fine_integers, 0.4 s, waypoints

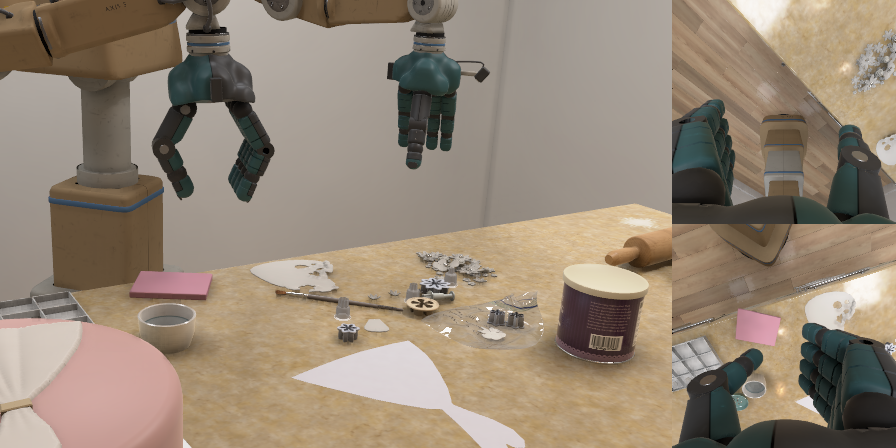R 416 -453 167, 6 1 -100, 89 46 6, 55, tips 0 -45 181, 43 36 184, 14 36 184, -14 36 184, -43 36 184. L 665 -9 155, 0 0 -100, 0 -100 0, 156, tips 0 97 180, 43 -93 183, 14 -93 183, -14 -93 183, -43 -93 183. Camera 815 -1515 456, -19 94 -30, 97 22 6
41644,-45298,16677,16090,26492,633,5489,0,-4512,18080,4273,3557,18369,1424,3557,18369,-1424,3557,18369,-4273,3557,18369,66464,-936,15529,-31386,-60,40,15640,0,9663,18022,4273,-9340,18342,1424,-9340,18342,-1425,-9340,18342,-4273,-9340,18342

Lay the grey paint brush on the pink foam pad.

44921,-45588,15789,19686,23709,720,3865,0,-3529,18073,4273,3188,18351,1424,3188,18351,-1424,3188,18351,-4273,3188,18351,66472,-937,15517,-31387,-54,53,15640,0,9663,18022,4273,-9340,18342,1424,-9340,18342,-1424,-9340,18342,-4273,-9339,18342
